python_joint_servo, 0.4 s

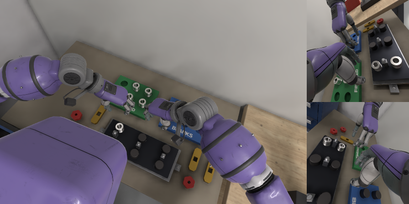R joints 141 39 -98 100 115 -55 -18, 513 -26 109, 0 0 -100, 26 96 0, 44, tips 15 17 124, 24 77 126, 6 77 125, -10 41 64. L joints 135 56 -90 108 110 -62 -17, 495 120 106, 1 0 -100, -36 93 0, 44, tips 15 -17 124, 23 -76 125, 6 -77 125, -10 -40 65. Torso joints 330. Camera 262 -84 709, 46 15 -87, 42 -91 7
right.servo_j([2.462, 0.679, -1.714, 1.740, 2.015, -0.964, -0.318])
right.gripper.move(0.044)
right.move_thumb(0.015, 0.017, 0.124)
right.move_index(0.024, 0.077, 0.126)
right.move_middle(0.006, 0.077, 0.125)
right.move_ring(-0.010, 0.041, 0.064)
left.servo_j([2.362, 0.971, -1.564, 1.893, 1.922, -1.086, -0.305])
left.gripper.move(0.044)
left.move_thumb(0.015, -0.017, 0.124)
left.move_index(0.023, -0.076, 0.125)
left.move_middle(0.006, -0.077, 0.125)
left.move_ring(-0.010, -0.040, 0.065)
torso.move(0.330)

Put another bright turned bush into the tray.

right.servo_j([2.364, 0.561, -1.689, 1.319, 2.041, -1.031, -0.502])
right.gripper.move(0.045)
right.move_thumb(0.016, 0.017, 0.124)
right.move_index(0.024, 0.076, 0.126)
right.move_ring(-0.010, 0.040, 0.065)
left.servo_j([2.364, 1.067, -1.522, 2.188, 1.919, -1.070, -0.199])
